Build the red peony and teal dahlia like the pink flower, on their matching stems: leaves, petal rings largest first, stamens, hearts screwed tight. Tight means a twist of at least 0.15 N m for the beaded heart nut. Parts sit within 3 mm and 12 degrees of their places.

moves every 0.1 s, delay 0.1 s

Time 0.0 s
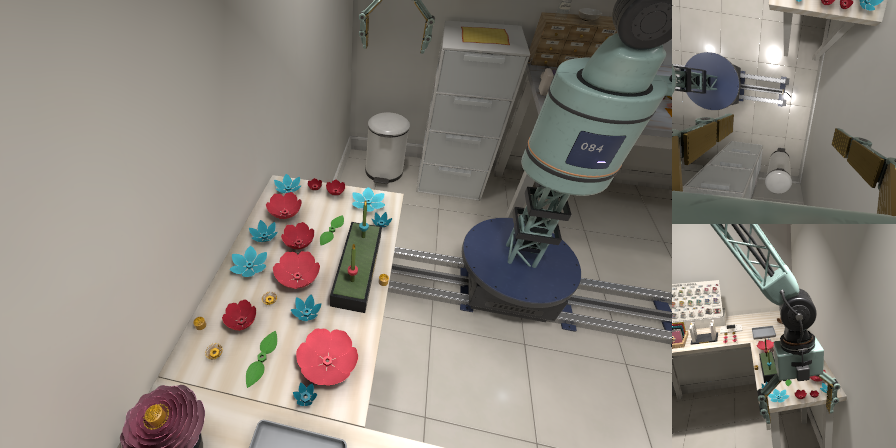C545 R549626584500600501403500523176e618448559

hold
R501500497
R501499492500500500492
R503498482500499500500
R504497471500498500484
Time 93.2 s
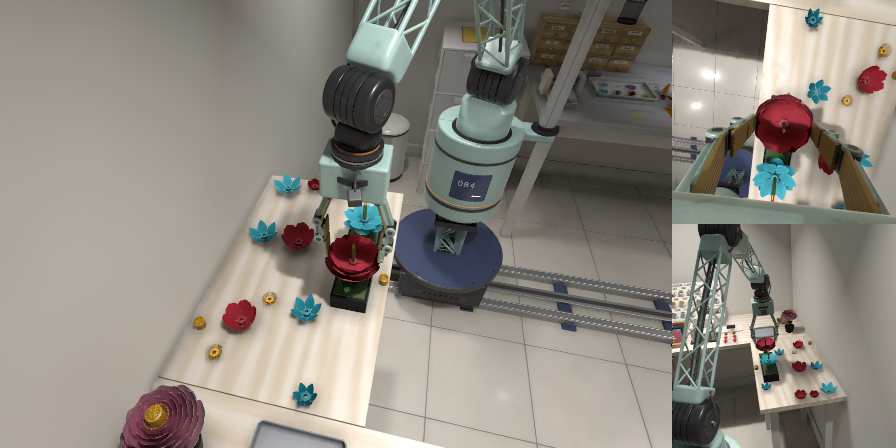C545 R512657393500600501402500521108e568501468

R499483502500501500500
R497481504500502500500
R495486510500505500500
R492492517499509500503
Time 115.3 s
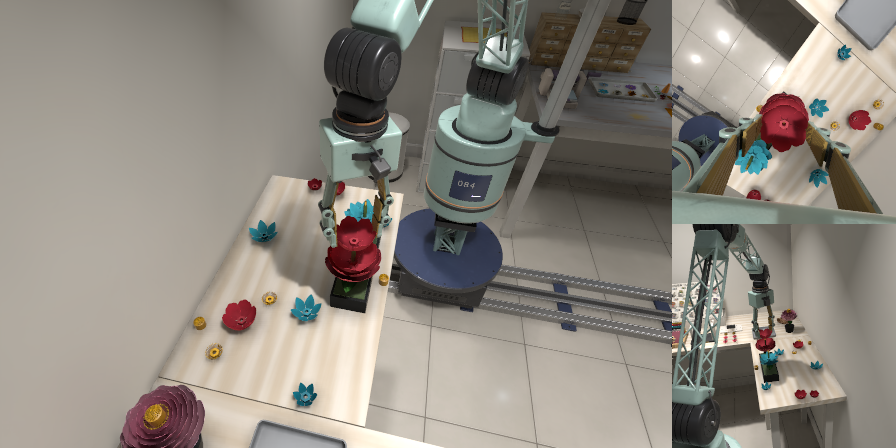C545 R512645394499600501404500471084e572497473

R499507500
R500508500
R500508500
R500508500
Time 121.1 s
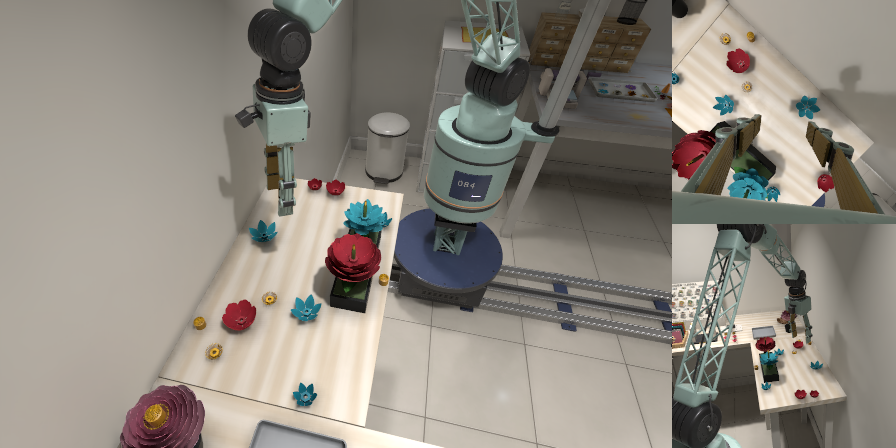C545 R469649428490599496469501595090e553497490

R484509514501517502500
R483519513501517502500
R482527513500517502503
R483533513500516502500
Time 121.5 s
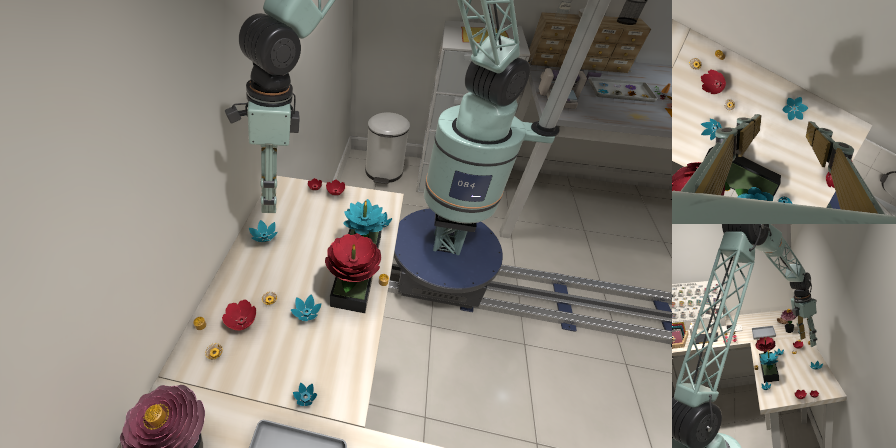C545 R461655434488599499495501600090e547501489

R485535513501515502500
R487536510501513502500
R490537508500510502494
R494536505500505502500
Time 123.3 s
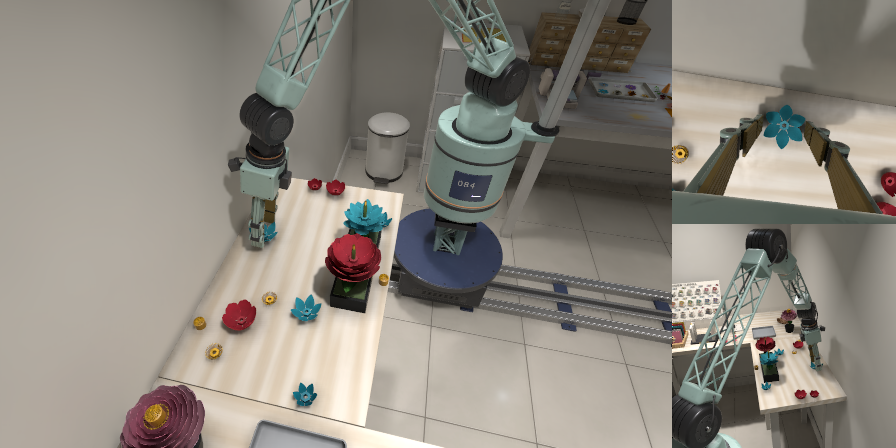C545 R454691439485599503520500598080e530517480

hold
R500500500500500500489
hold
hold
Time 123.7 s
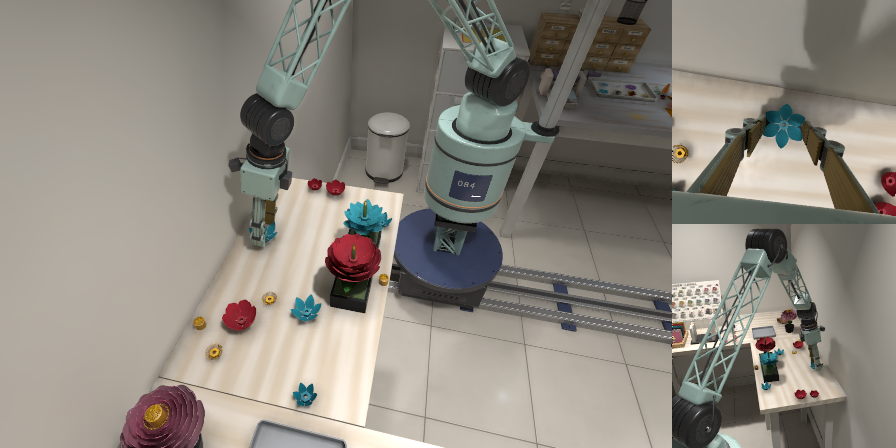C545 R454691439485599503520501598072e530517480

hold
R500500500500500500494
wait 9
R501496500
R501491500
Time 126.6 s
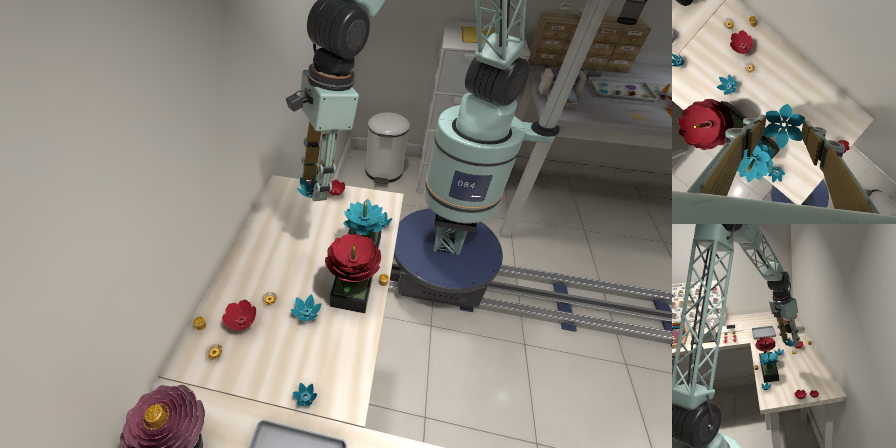C545 R495646434485599494460500592071e575485499

R533500495500485498500
R533500495500485498500
R533500495500485499500
R532501494500486499500
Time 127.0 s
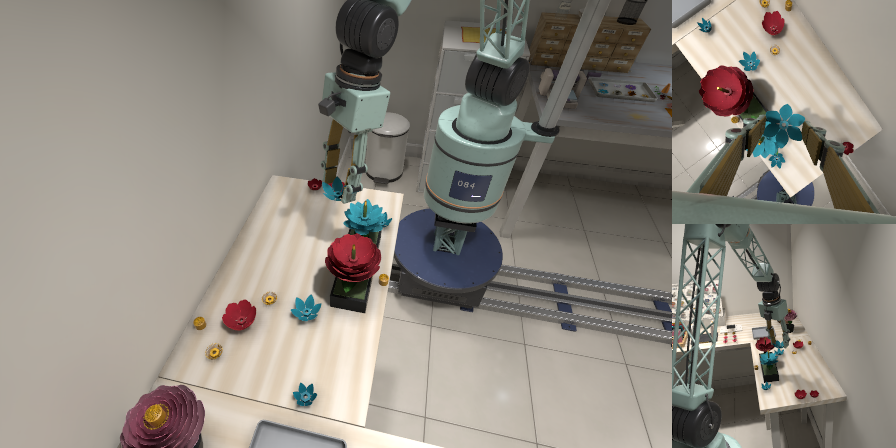C545 R509646432487599491440499580071e582482501

R528501495500488498500
R523501496500490498500
R515501498500493498500
R509501498500496498500
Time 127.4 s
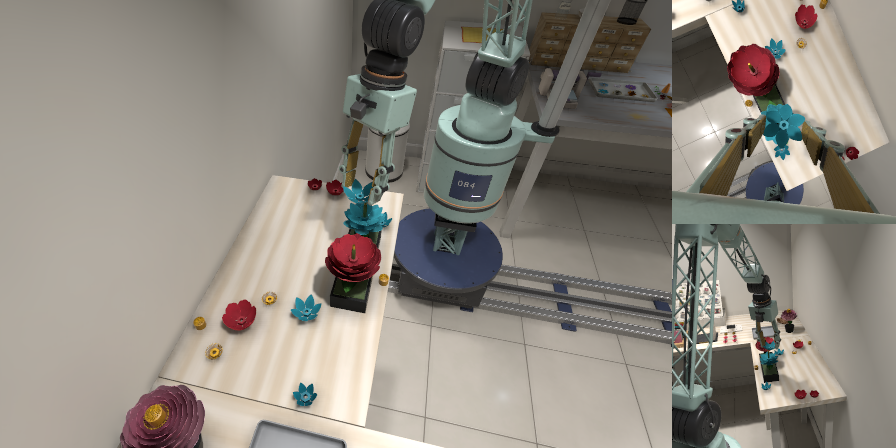C545 R520646430488599489428499569071e587480502

R504500499
hold
hold
R500501501
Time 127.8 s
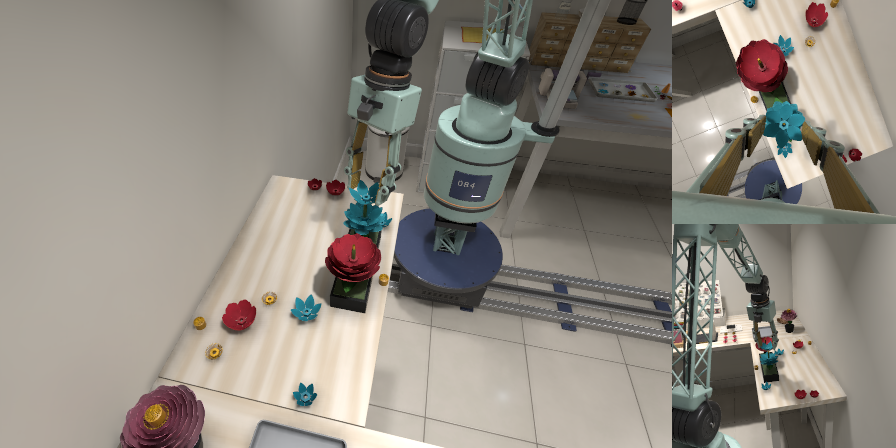C545 R522646430490599489426500567071e587480502

R500501501
R500503500
R500504500
R500506500
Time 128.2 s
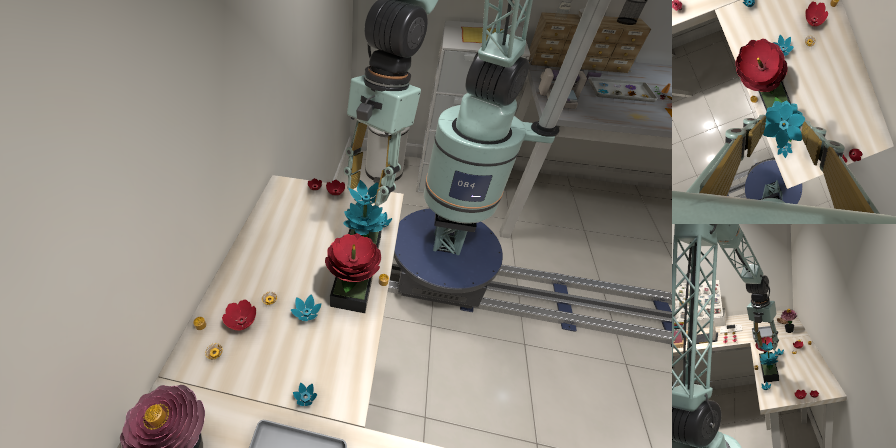C545 R522647430490599489426500567071e586481501

R500507500
R499508500
R499507500
R500506500
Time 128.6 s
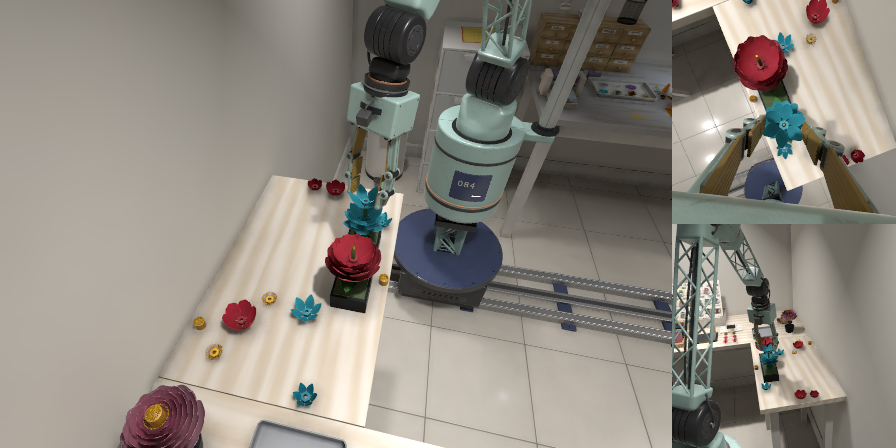C545 R522650430490599489426500567071e584482500

R500506500
R500506500
R500506500
R500505500500500501500
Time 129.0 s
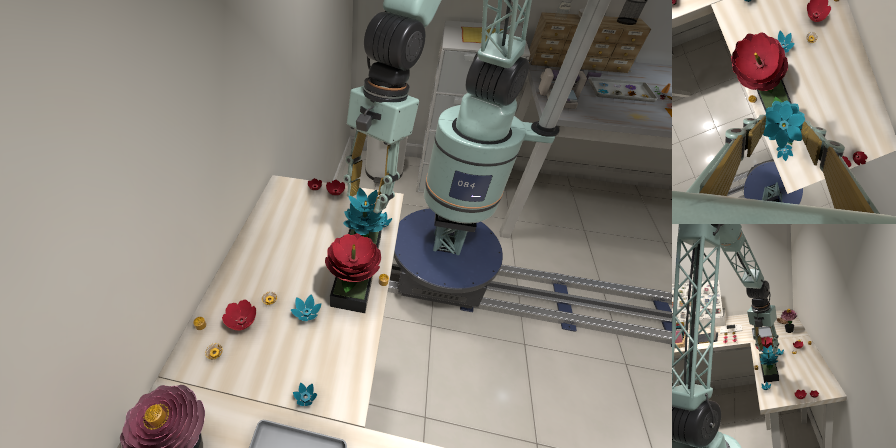C545 R522653430490599489426501567071e583482498

hold
hold
hold
R500502500
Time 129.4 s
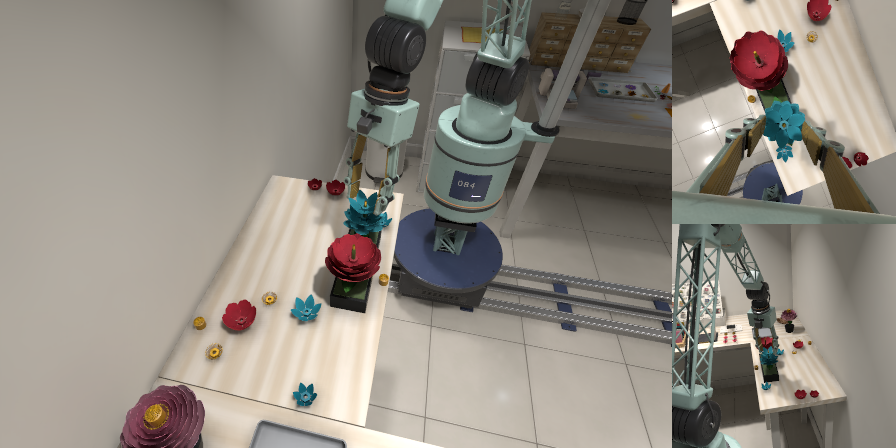C545 R522654430489599489426500567071e583482498

R500503500
R499505500
R499507500
R499508500
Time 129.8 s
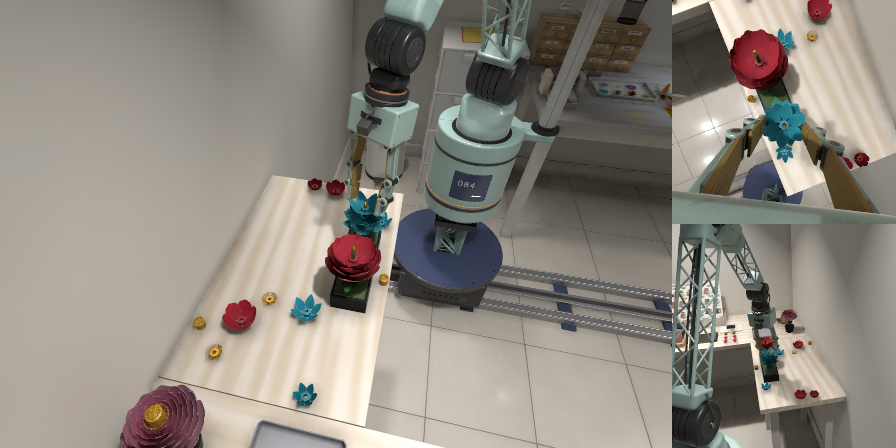C545 R522655430490599489426500567071e582483497

R499507500500500500500
R500506500
R500504500
hold
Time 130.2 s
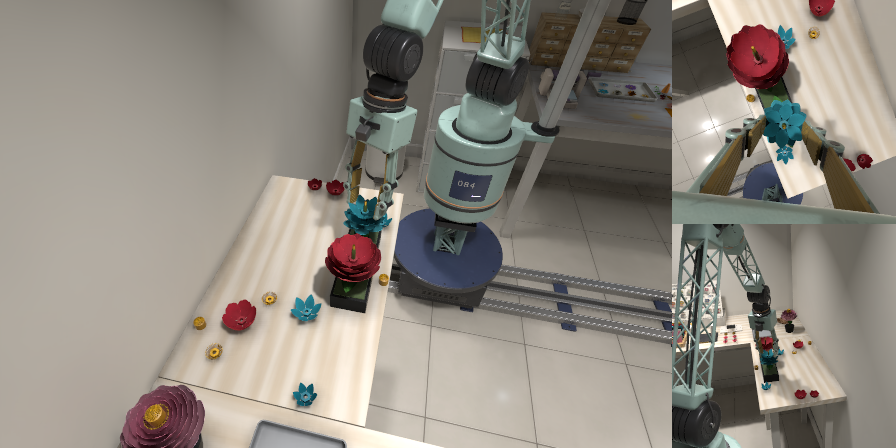C545 R522658430490599489426500567071e581484495

hold
R499500500500500500514
R499500500500500500512
hold
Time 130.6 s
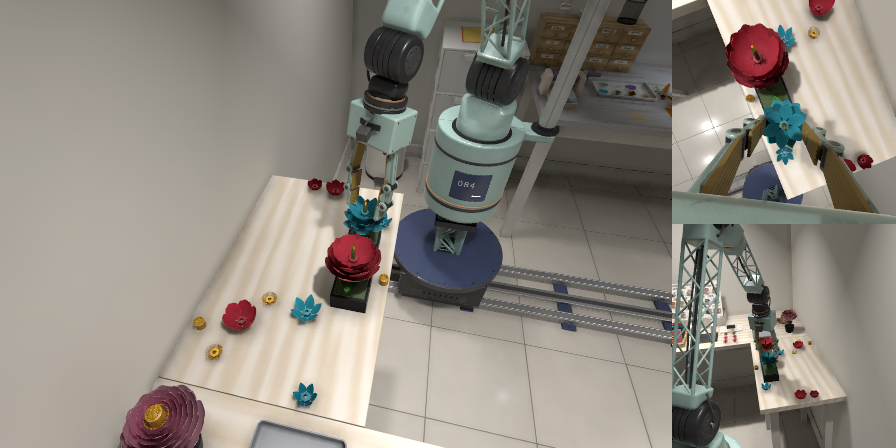C545 R522658430490599489426500567072e581484495

R500500500
hold
hold
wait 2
R500496500
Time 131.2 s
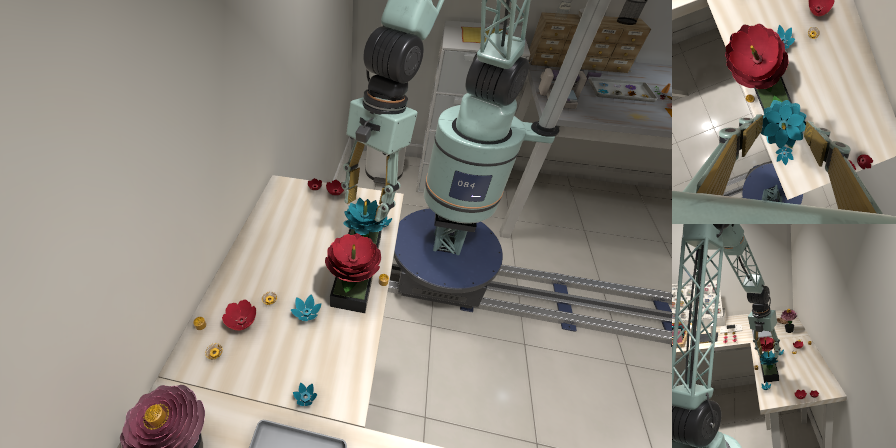C545 R522658430490599489426500567083e581484495

R500491500
R499484500
R498480499
R494482496500498499500
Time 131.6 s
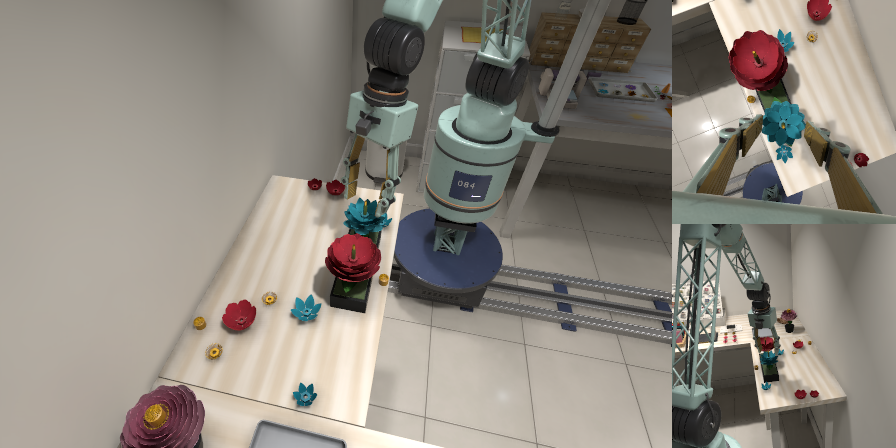C545 R521652430490599488426500567083e584482499

R488489490501497499500
R479496483502496499500
R474499479502494499500
R469501476501493499500
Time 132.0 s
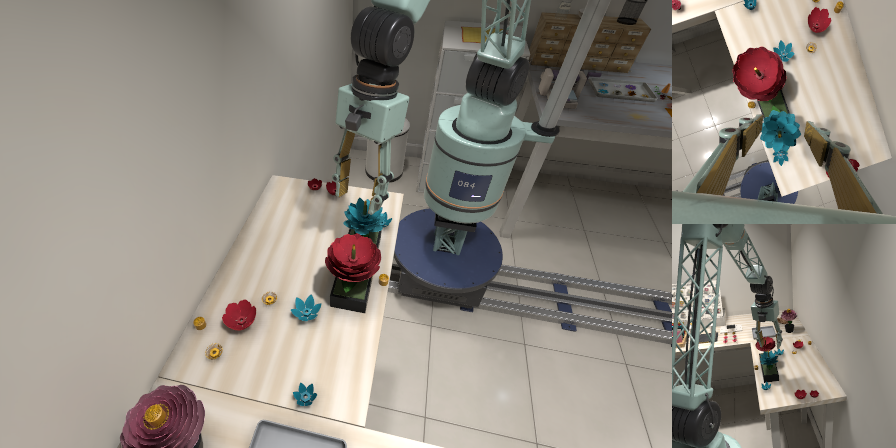C545 R513649423492599490422500562083e579485495

R466501475501493499500
R465501474501493500500
R464501473501493500500
R465500473501493500500
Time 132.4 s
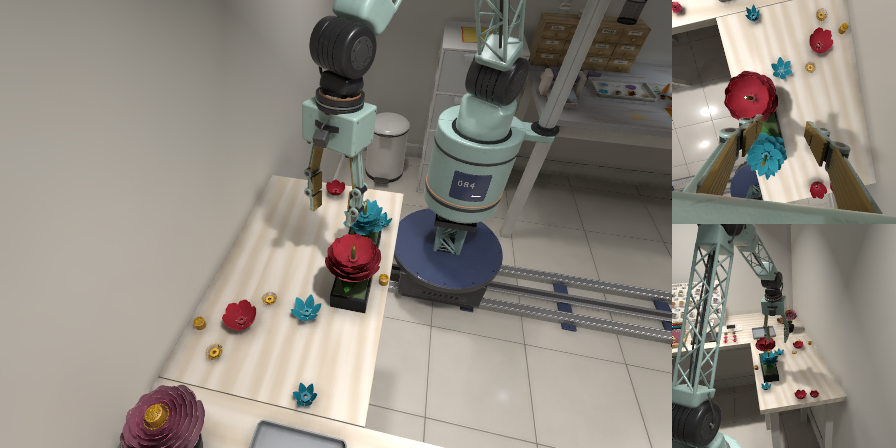C545 R498649412496600492415500553083e567493485

R465501473501493500500
R466501473500493501500
R466502474500493501505
R466503474500493500500
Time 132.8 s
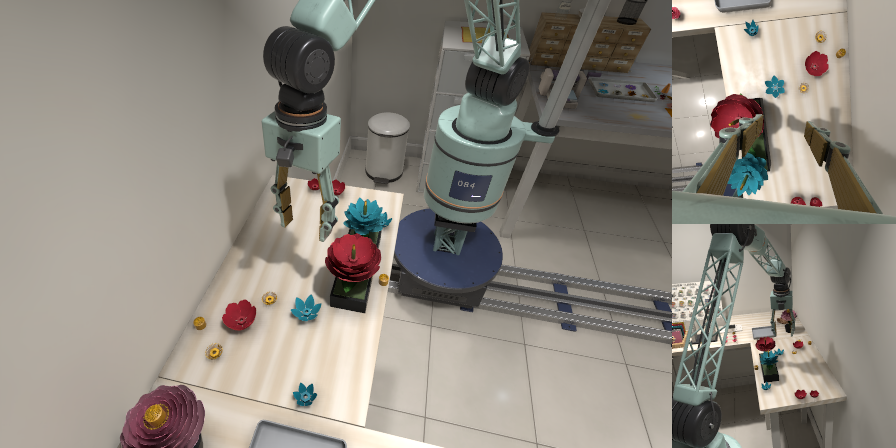C545 R483649400498600495410501543083e556503475

R465505473501493500500
R465510472501492501500
R465516471500492501497
R465524471500493501500
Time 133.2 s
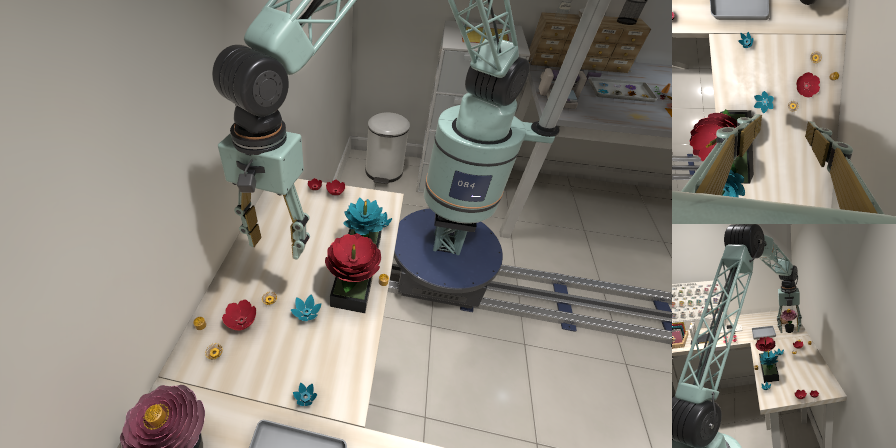C545 R468653388501600498405501532088e543517464

R467531472501493501500
R469534473501493502500
R470535476500494502500
R476535482499495502500
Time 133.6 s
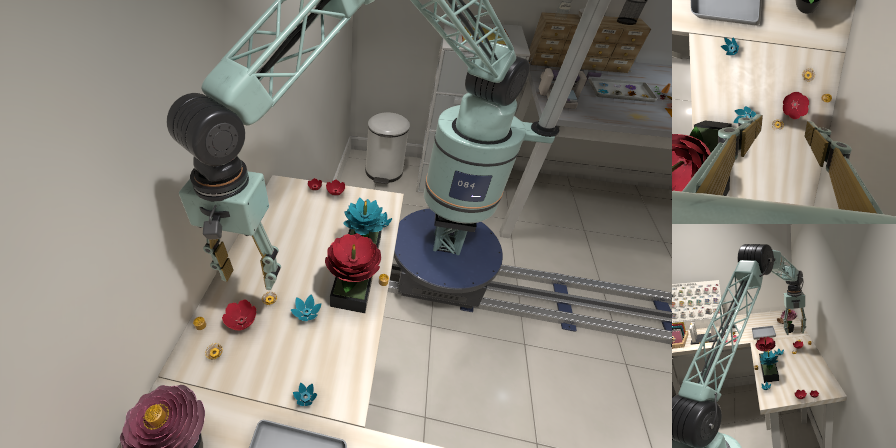C545 R454666377502600501402501522085e531538452

R483536488499497502500
R491534493499498502500
R496534497
R500529499
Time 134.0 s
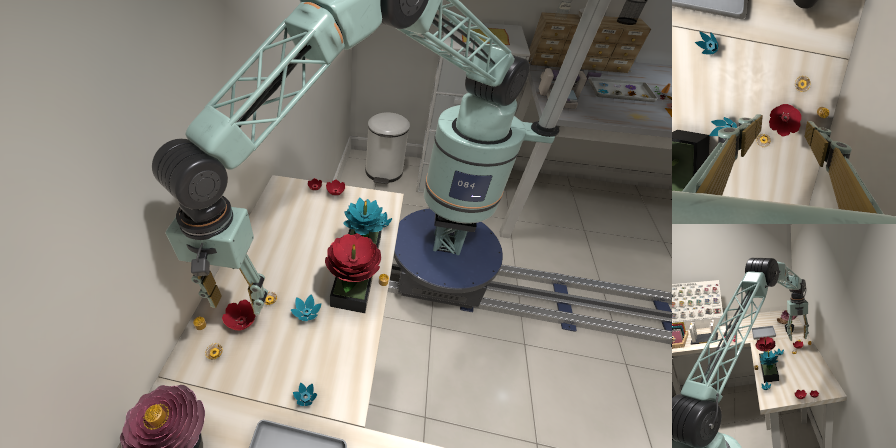C545 R449681373502600502402501518085e525550447

R502523500
R501515500
R500510500
R500505500
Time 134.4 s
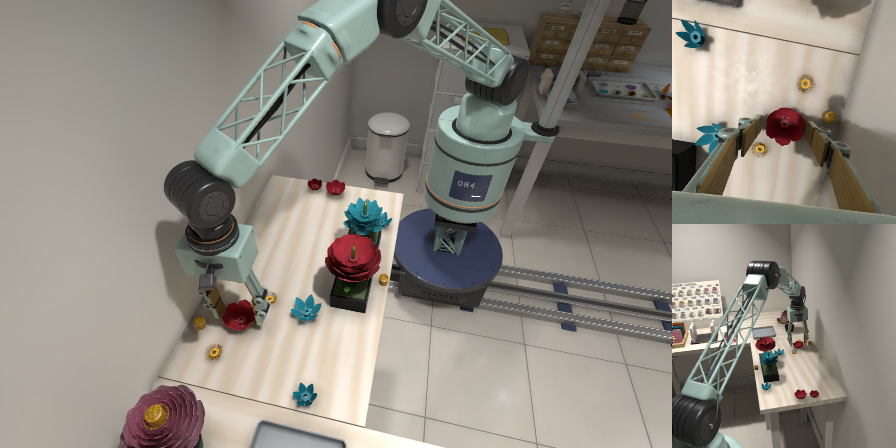C545 R449689373501600501402500518085e524552446

hold
hold
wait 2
R499500500500500500494
hold
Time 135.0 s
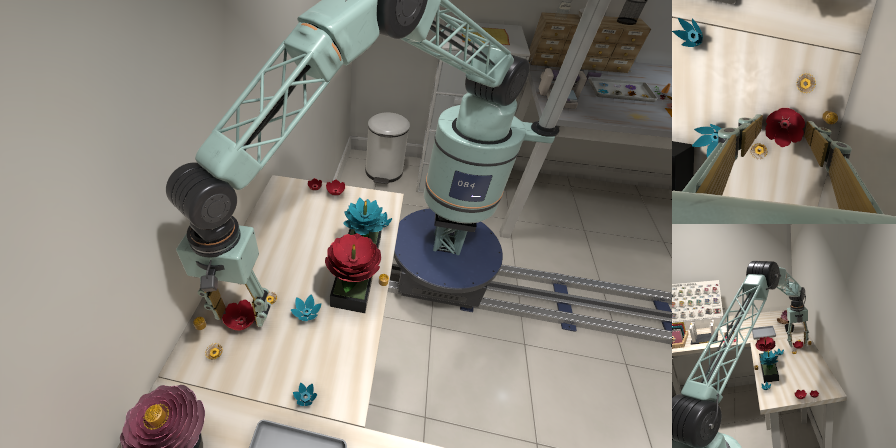C545 R449689373500600501402500519085e524552446

R499500500
R500499500500500500504
hold
R500500500
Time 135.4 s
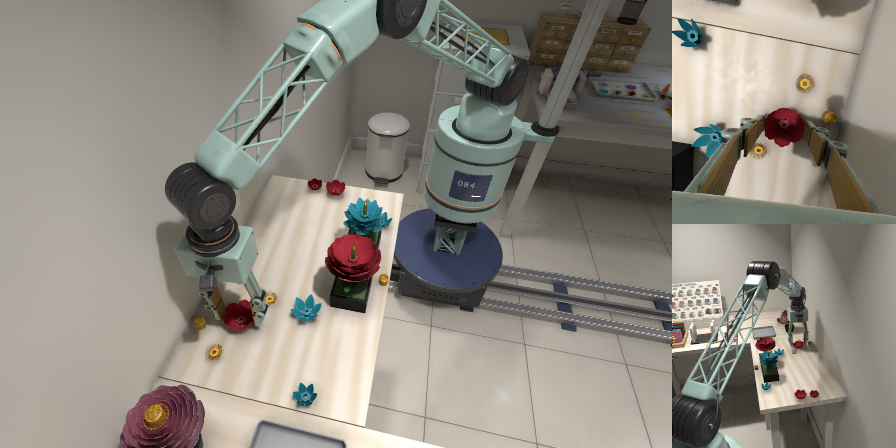C545 R449689373500600501402500519079e524552446

R500501500500500500489
R500500500
hold
hold
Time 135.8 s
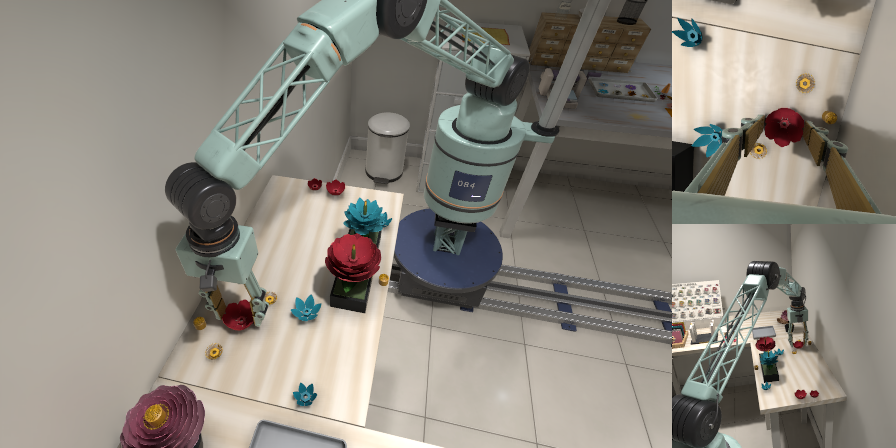C545 R449689373500600501402500519071e524552446

R500500500500500500494
hold
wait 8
R500496500
R500491500
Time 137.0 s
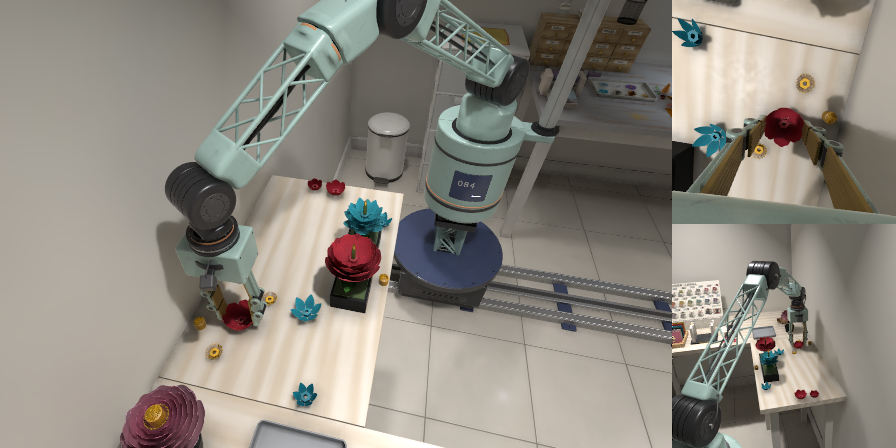C545 R449689373500600501402500519070e524551446

R501483501
R503475502
R509466503
R516461505
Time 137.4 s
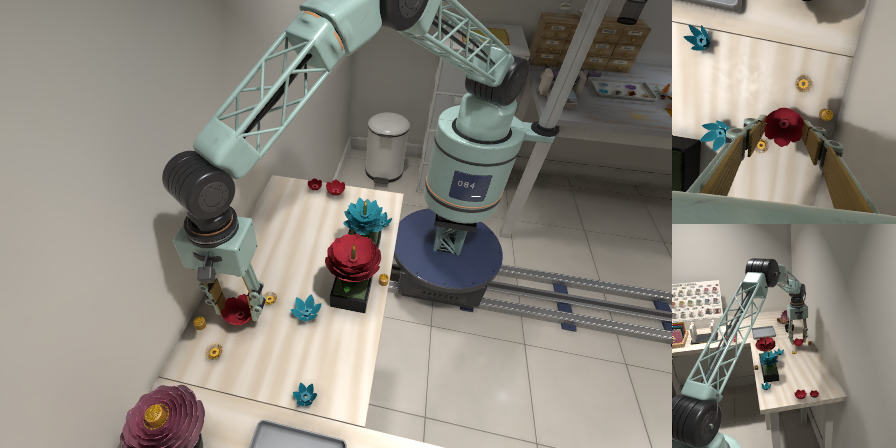C545 R450680374500600500402500519070e528545449

R523458507
R528458508
R532458510501501499500
R534459512
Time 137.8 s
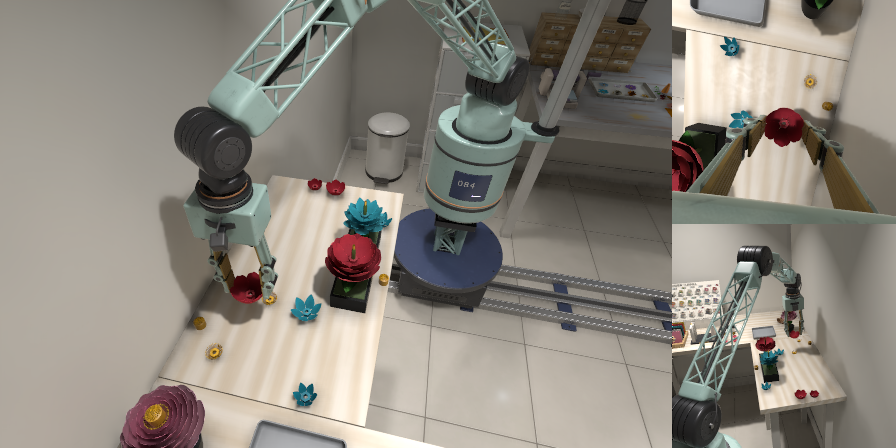C545 R461662377499600499402499519070e539528455

R536462512
R537468512
R536476513
R535484513
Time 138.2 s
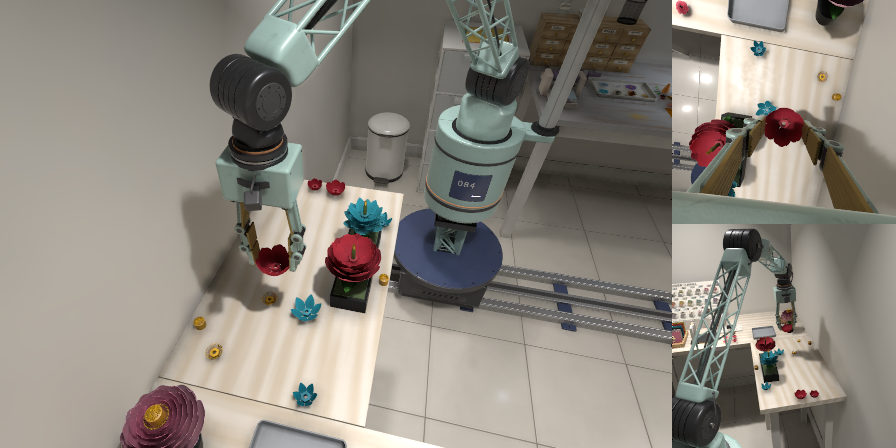C545 R476647382498600499402498519070e552512463

R535493512
R536498511502501498500
R536501511
R536500512
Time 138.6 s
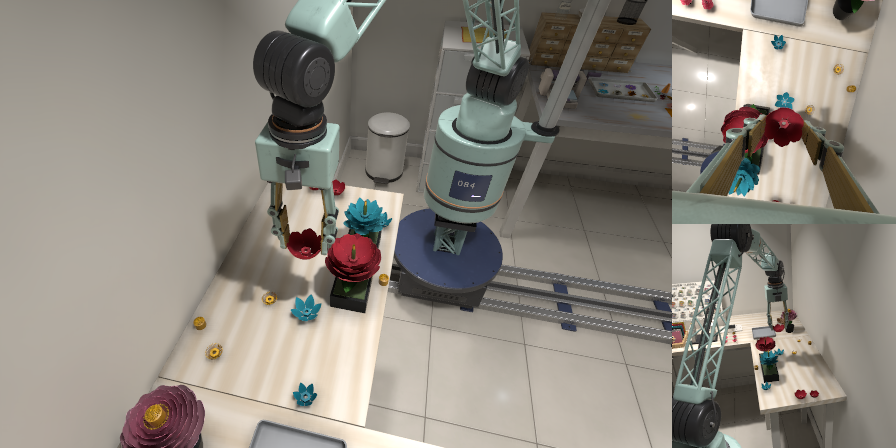C545 R492644387499600500402499520070e561504468

R535499512
R533499512
R529500509
R523502506500501498500
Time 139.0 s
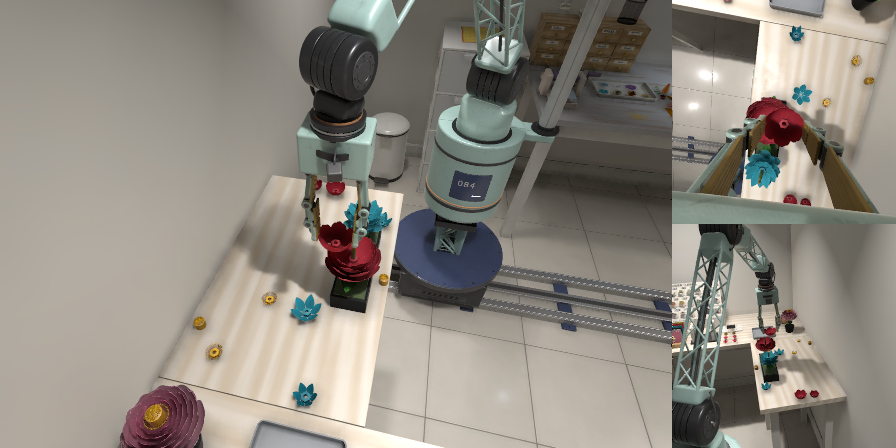C545 R507644393499600500402499520070e570497473

R515502504
R509502503
R505500501
hold
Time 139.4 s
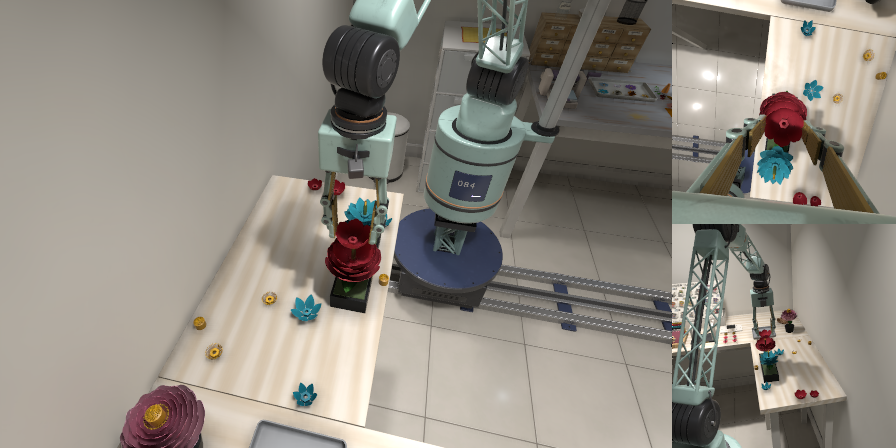C545 R513644394500600500402500521070e572496474

hold
hold
R499500499
R499500498
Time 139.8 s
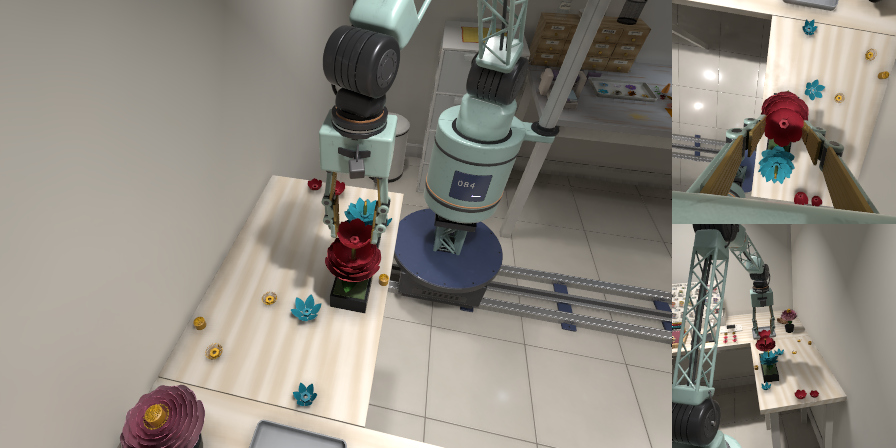C545 R513644394500600500402500521070e572496474

R500501498
R500502498
R500503499
R500504500
